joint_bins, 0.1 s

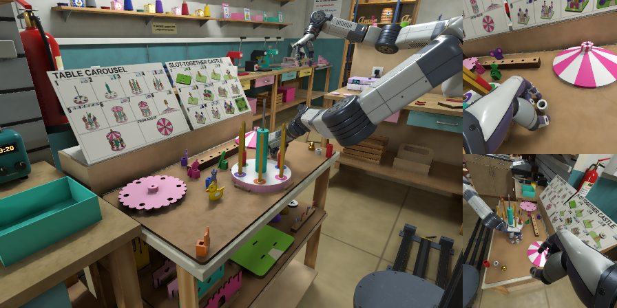R joints 80 29 -59 53 106 -87 -30, 652 -161 363, -33 20 -92, 51 86 1, 21, tips 15 22 124, 15 72 125, 6 43 74, -10 41 66, -21 39 59. L joints 43 30 -73 84 10 -58 106, 616 120 31, 19 -33 -93, -87 -49 0, 26, tips 15 -18 125, 15 -75 126, 6 -44 75, -10 -40 66, -21 -39 60. Torso joints 805. Base. Camera 103 1052 471, 57 -72 -39, -78 -62 0

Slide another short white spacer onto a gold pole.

128 128 128 128 128 128 128 56 128 128 128 128 128 128 128 128 128 128 128 128 128 128 128 128 128 128 128 128 128 128 67 128 125 128 128 130 128 128 128 128 128 128 128 128 128 128 128 128 128 128
